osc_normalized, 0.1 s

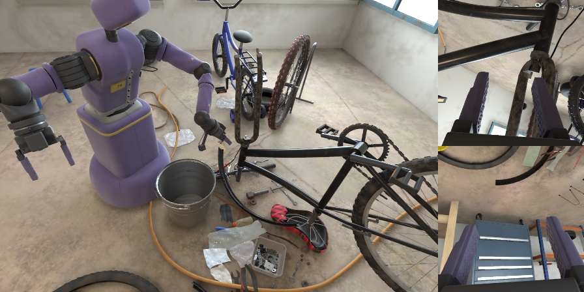R 405 -384 715, 45 -12 -88, 26 97 0, 68. L 475 233 420, 38 48 -79, -92 27 -28, 43. Camera 941 -456 1158, -43 59 -68, 79 61 3

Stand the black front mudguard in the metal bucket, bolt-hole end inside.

[0.000, 0.000, 0.000, 0.000, 0.000, 0.000, -1.00, -0.028, -0.006, 0.005, -0.047, -0.033, 0.098, -0.35]
